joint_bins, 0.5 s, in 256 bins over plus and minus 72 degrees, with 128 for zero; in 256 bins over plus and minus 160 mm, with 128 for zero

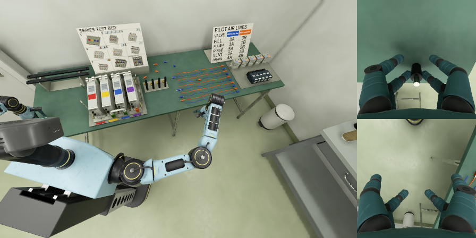R joints 84 68 -78 69 89 -99 -42, 489 -492 169, -6 6 -100, 74 68 0, 112, tips 19 -74 128, 19 73 128, -19 25 130, -19 -25 130. L joints 80 118 -104 106 88 -67 20, 233 578 37, 0 0 -100, -85 -53 0, 48, tips 19 32 131, 19 -32 131, -19 -17 129, -19 18 129. Torso joints 728. Base. Camera 67 -362 966, 43 3 -90, 25 -96 9

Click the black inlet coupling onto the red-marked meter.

128 128 128 128 128 128 128 255 128 128 128 128 128 128 128 128 128 128 128 128 128 132 145 156 127 111 122 109 128 128 128 128 128 128 128 128 128 128 128 128 127 128 128 128
